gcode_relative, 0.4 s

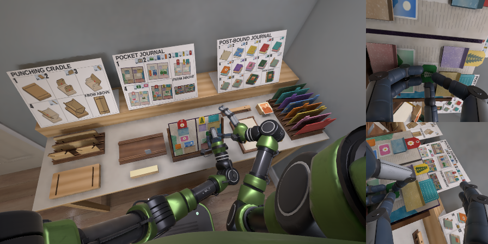R 485 -260 1026, 75 63 -19, 41 -24 88, 126, tips 0 -74 146, 12 73 147, -12 73 147. L 470 -220 948, 90 6 -43, 43 2 90, 15, tips 0 16 129, 12 -15 131, -12 -15 130. Base. Camera 100 -15 1704, 52 -9 -85, -18 -98 0

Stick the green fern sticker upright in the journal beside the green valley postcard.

T1 G91 G1 X2.1 Y0.5 Z-1.0 A0.0 B0.0 C0.0 S125.7
T2 G91 G1 X0.0 Y0.0 Z0.0 A0.0 B0.0 C0.0 S13.7
